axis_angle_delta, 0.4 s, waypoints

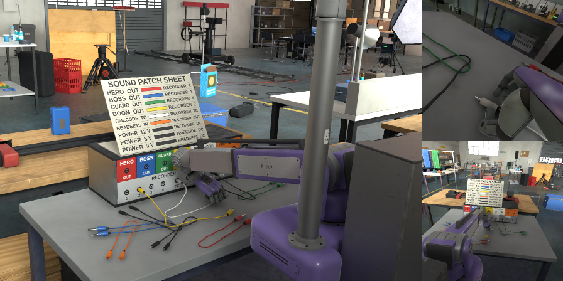R 668 -41 6, 16 -34 -93, -90 -43 0, 8, tips 18 28 104, 18 67 105, 6 36 86, -9 32 78, -19 32 70. Base. Camera -752 900 751, 81 -52 -28, -53 -85 4

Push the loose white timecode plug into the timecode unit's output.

position: 0.0 0.0 -0.8; rotation: -0.55 0.83 0.10 0.4; gripper: 0.9; thumb: 0.0 0.0 0.0; index: -0.1 0.1 0.0; middle: 0.0 0.0 -0.1; ring: 0.0 0.0 0.0; little: 0.1 0.0 -0.1
base: -0.1 0.0 0.0
